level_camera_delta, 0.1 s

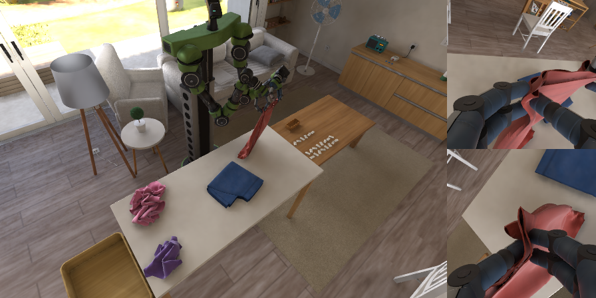R 301 932 1170, 27 90 -36, -95 30 4, 0, tips 0 -2 144, 12 15 145, -12 14 146. L 401 938 1277, 4 50 -87, -90 -35 -24, 0, tips 0 16 143, 12 0 145, -12 1 145. Base. Camera 2140, 4 75 66, 100 -5 0

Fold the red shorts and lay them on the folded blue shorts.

R497465492496509495501t500527480i500476489m500476489 L497466494501506498500t500471484i500522486m500523485
